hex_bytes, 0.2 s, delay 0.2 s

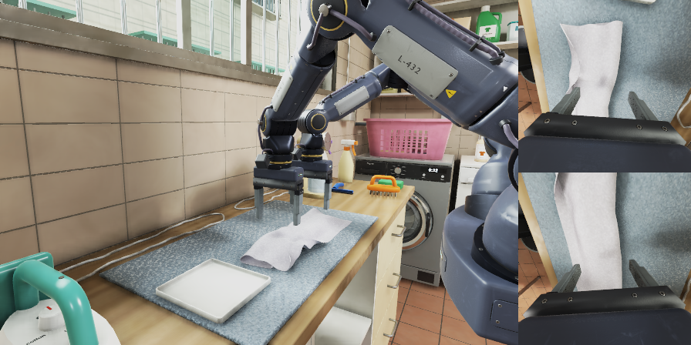R 142 230 852, 0 100 0, -85 0 52, 90. L 46 231 723, 1 100 0, -86 1 52, 90. Base. Camera 305, 0 17 99, 100 -1 0

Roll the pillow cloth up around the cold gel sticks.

7F680B8EE80080080034C7FB7E38EF8008008002F9800800800
